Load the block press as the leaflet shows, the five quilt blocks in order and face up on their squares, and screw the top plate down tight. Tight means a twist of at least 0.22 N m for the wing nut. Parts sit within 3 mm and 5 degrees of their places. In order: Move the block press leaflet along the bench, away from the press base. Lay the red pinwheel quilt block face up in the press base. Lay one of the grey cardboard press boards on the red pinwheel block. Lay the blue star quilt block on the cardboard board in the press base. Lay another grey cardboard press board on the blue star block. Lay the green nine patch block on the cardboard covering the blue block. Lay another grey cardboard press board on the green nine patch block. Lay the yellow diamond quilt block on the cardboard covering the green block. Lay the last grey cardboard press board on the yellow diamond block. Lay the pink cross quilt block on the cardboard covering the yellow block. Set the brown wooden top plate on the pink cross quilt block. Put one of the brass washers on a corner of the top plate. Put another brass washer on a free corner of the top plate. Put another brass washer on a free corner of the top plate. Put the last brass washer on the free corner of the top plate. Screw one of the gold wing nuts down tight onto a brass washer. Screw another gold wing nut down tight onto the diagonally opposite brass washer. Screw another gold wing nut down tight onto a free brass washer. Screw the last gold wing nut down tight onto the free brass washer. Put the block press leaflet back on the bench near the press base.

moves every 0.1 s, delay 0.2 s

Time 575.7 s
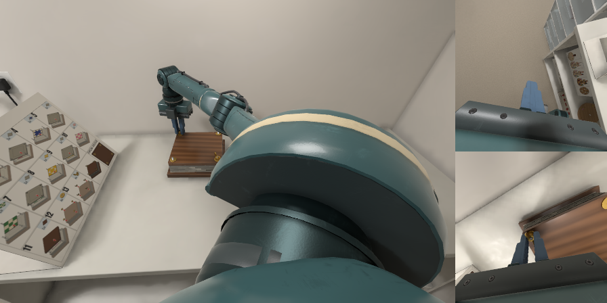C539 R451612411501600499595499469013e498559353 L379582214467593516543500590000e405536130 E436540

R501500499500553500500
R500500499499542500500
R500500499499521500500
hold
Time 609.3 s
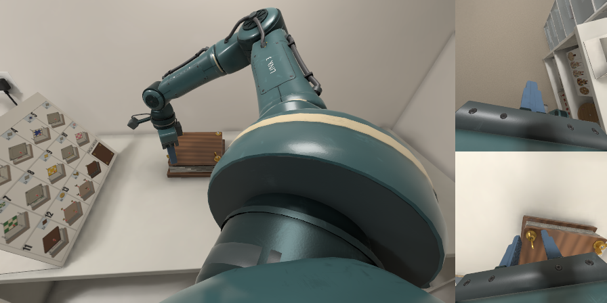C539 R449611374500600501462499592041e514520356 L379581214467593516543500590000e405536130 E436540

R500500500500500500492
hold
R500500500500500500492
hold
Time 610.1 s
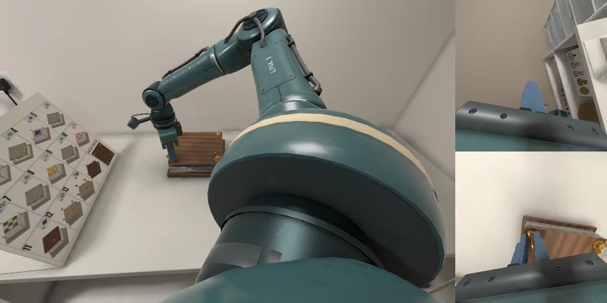C539 R449611374500600501462499592014e514520356 L379581214467593516543500590000e405536130 E436540

R500500500500533500500
R500500500500547500500e494491498
R500500500500552500500
R500500500500553500500
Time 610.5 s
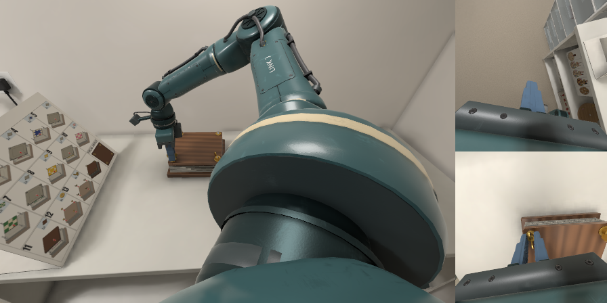C539 R450611374500600501492499600013e514519355 L378581214467593516543500590000e405536130 E436540

R500500500500553500500
R500500500500553500500
R500500500500553500500
R500500501500552500500
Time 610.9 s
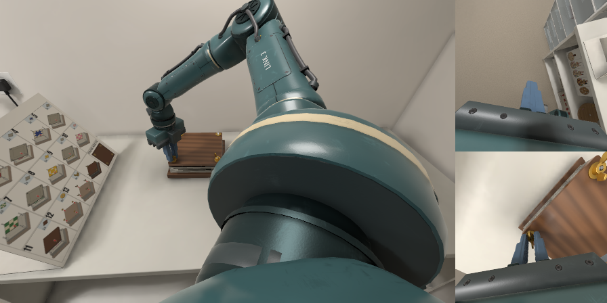C539 R451612374501600500565499576013e511516354 L379582214467593516543500590000e405536130 E436540

R500500501500552500500e490489494
R500500501500553500500
R500500501500553500500
R500500501500553500500
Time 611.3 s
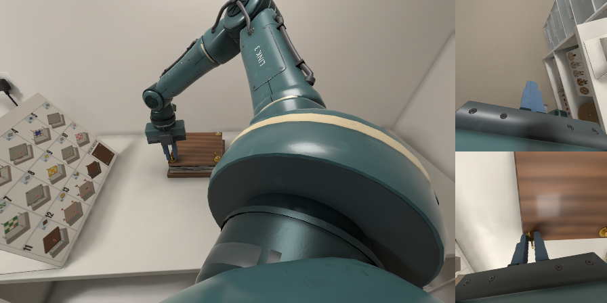C539 R451611374501600499600499509013e508512353 L379582214467593516543500590000e405536130 E436540

R500500501500553500500
R500500501500553500500e491493496
R500500501500553500500e494496497
R500500500500542499500e499500500
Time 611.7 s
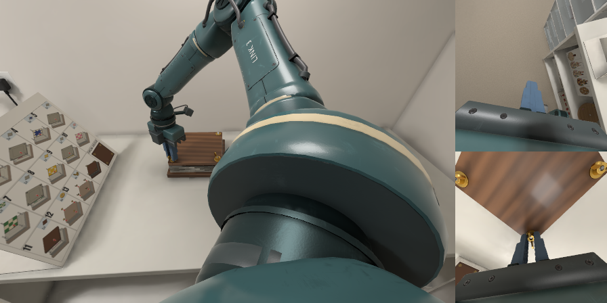C539 R452611373500600499576499436013e504508350 L378582214466593516543500590000e405536130 E436540

R500500500501520499500
R500500500500505500527
hold
hold
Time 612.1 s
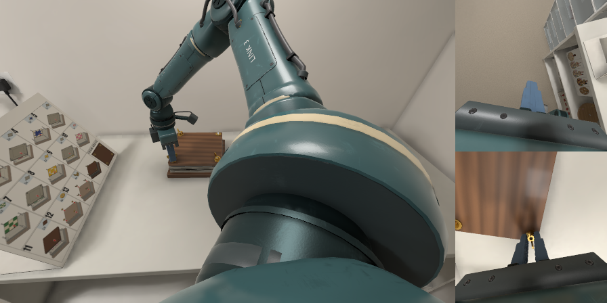C539 R451611372500600499538499408013e502507350 L378582214466593516543500590000e405536130 E436540

hold
hold
hold
R500500500500488500500
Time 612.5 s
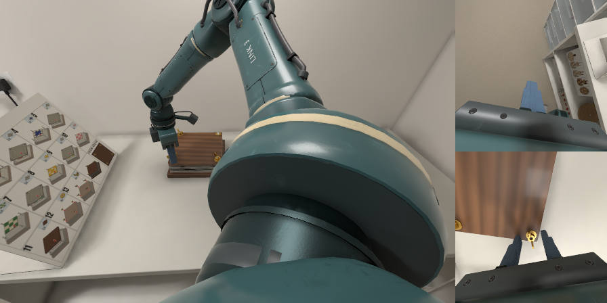C539 R451611372500600499538499408040e503507350 L379582214467593516543500590000e405536130 E436540

R500500500500468500500
R500501500500453500500
R500501500500448500500
R500500500500447500500
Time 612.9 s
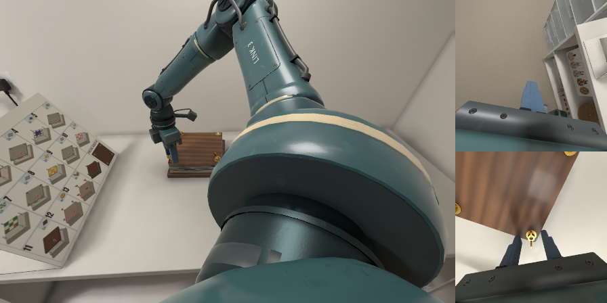C539 R451611373500600499565499424040e504509351 L379582214467593516543500590000e405536130 E436540

R500500500500447500500
R500500500500447500500
R500500500500448500500
R500500500500448500500
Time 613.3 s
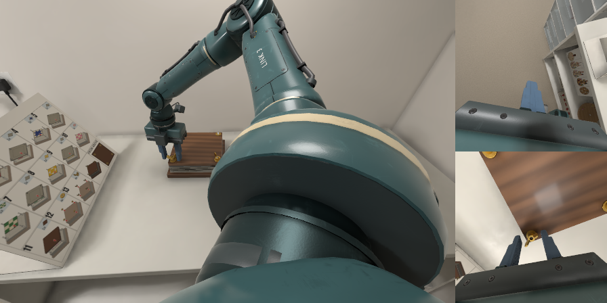C539 R451612374501600499600499492040e509514353 L379582214467593516543500590000e405536130 E436540

R500501500500447500500
R500501500500447500500
R500500501500447500500
R500499500500447500500
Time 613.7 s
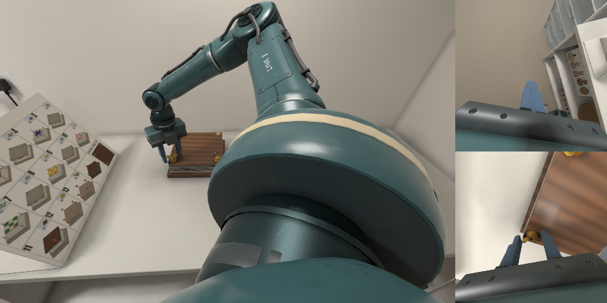C539 R451612374501600500576499565040e512518355 L379582214467593516543500590000e405536130 E436540

R500500500500448500500
R500500500500448500500
R500500500500447500500
R500500500500459500500
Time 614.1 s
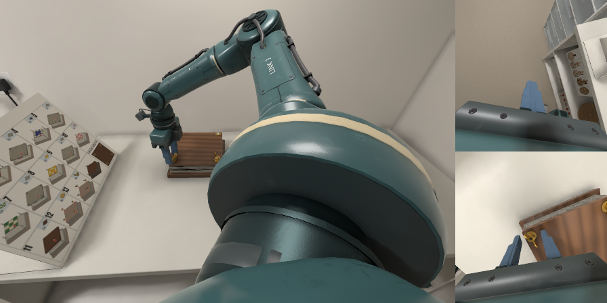C539 R450612374501600501508499600040e514520356 L378582214467593516543500590000e405536130 E436540

R500500500500480500500
hold
hold
R500500500500500500492
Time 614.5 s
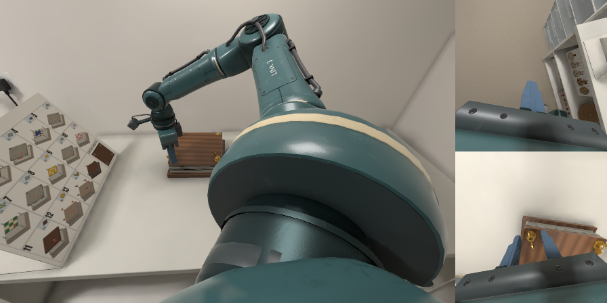C539 R449612374500600501461499592040e515522356 L379582214467593516543500590000e405536130 E436540

hold
R500500500500500500492
hold
R500500500500500500492
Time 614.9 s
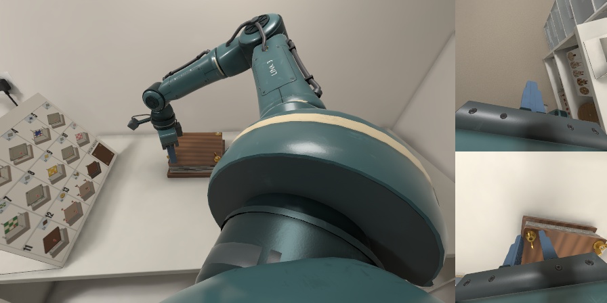C539 R449612374500600501461499592028e515522356 L379582214467593516543500590000e405536130 E436540

hold
R500500500500500500492
hold
R500500501500500500496
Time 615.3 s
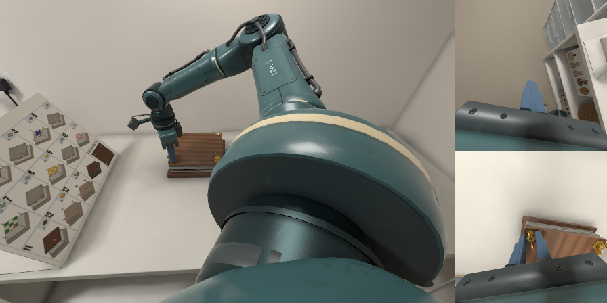C539 R449612374500600501461499592015e515522356 L379582214467593516543500590000e405536130 E436540

hold
R500500501500504500496
R499500500500522500500
R499500500500542500500
R499500501500551500500
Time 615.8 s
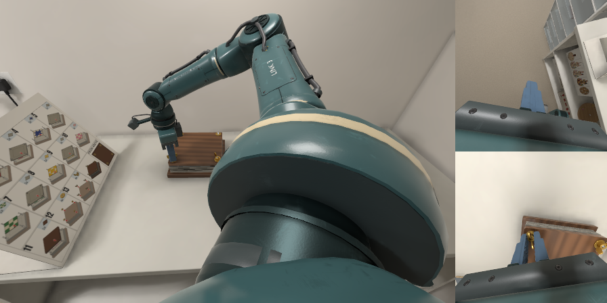C539 R449612374500600500467500594013e515522356 L379582214467593516543500590000e405536130 E436540

R499500501500552500500
R499500501500553500500
R499500501501553500500
R499500501501553500500
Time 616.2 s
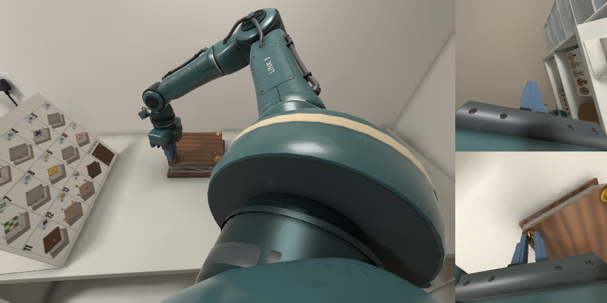C539 R450612374501600500539500592013e513520356 L378582214466593516543500590000e405536130 E436540

R499500500500553500500
R499500500500553501500e493490496
R499500500500553501500
R499500500500553500500
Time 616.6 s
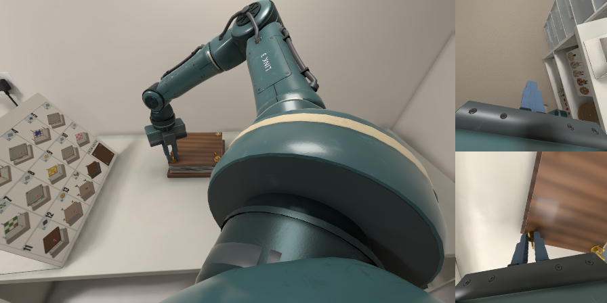C539 R451612374501600500593499537013e511517355 L378582214466593516543500590000e405536130 E436540

R499500500500553500500
R499500500500553500500
R499500500500553500500
R499500500500553500500
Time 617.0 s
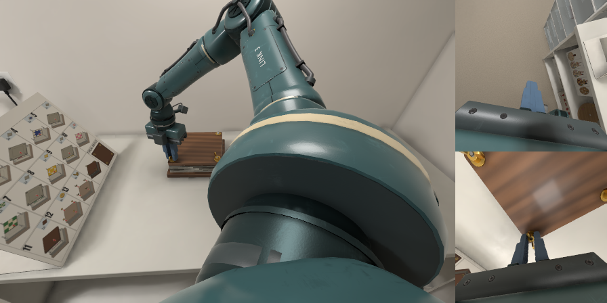C539 R452611373501600499592499460013e508513353 L378581214466593516543500590000e405536130 E436540

R499500501501549500500e488489493
R499500501501531500500
R499500501500511500527
hold
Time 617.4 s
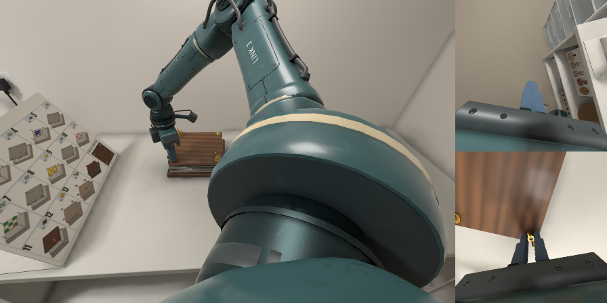C539 R451611372500600499542499409013e504508351 L378581214466593516543500590000e405536130 E436540

hold
hold
hold
hold
